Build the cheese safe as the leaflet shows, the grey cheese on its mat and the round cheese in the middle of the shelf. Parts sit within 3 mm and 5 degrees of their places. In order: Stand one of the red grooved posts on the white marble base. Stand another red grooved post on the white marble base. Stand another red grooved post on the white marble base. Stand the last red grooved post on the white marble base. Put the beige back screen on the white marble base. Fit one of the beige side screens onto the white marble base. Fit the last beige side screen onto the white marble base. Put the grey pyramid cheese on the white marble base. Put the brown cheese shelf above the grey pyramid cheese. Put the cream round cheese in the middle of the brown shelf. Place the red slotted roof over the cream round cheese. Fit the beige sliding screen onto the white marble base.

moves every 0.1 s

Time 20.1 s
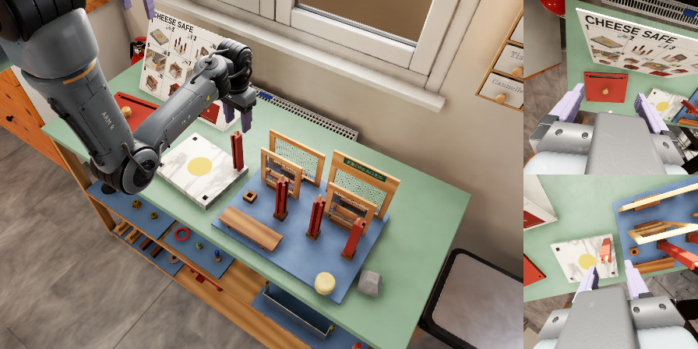C552 R482691442500600500578500438049e435639363 L400664542499600500584501445094e357623466

R520496471500498500500
R521498470
R523499470499498500500
R524501470499498500500
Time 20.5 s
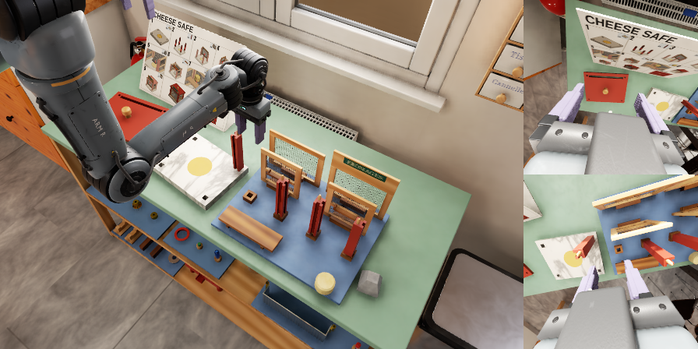C552 R492689427499600500580500440049e432639359 L400664542499600500584501445094e357623466

R524501470500498499500
R522500470
R521500470500499500500
R522501471500498500500
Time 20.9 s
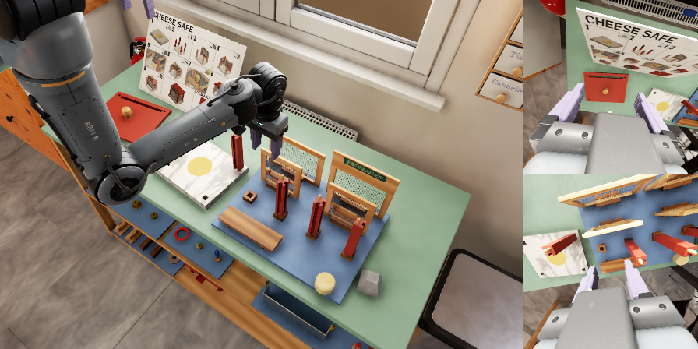C552 R502689414500600500581500442049e431639358 L400664542499600500584501445094e357623466

R522502471499498499500
R520505471499498499497
R515516477
R509528486
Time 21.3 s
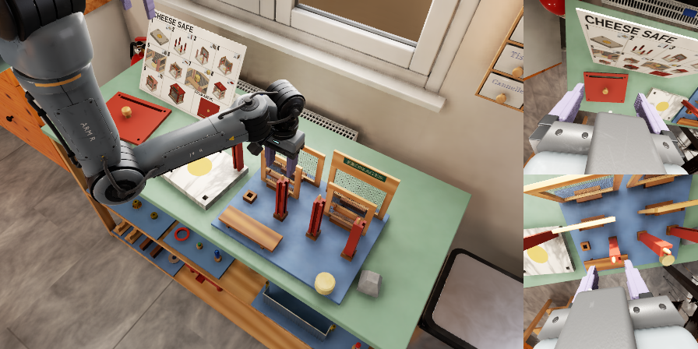C552 R510692402500600500583500444049e431639359 L400664542499600500584501445094e357623466

R504534494500500500495
R502535498500500500495
R501531500
R500527500
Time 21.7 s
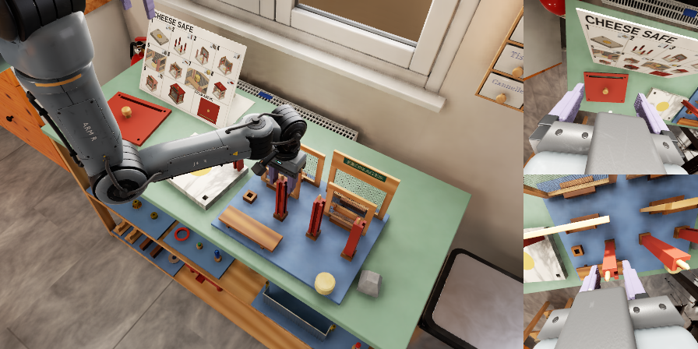C552 R512707401500600500583500444042e433639359 L400664542499600500584501445094e357623466

R500520500
R499513500
R500506500
hold
